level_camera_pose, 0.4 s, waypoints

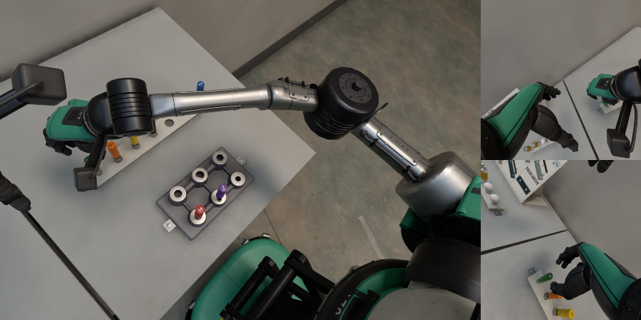R -192 521 215, -5 100 1, -97 -5 24, 37, tips 15 21 125, 24 73 126, 6 73 125, -9 40 66, -21 39 60. L -223 348 114, 0 100 0, 74 0 -67, 96, tips 15 12 123, 21 -106 124, 4 -106 125, -13 -107 122, -28 -104 102. Camera 664, 19 90 39, 98 -20 0
R452630304495600501403495524037t500500500i500500500m500500500r500500500l500500500 L444587279500600500574500433096t500500500i500500500m500500500r500500500l500500500

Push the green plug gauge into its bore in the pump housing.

R450637304495600502403494524037t500501499i500501500l500500499
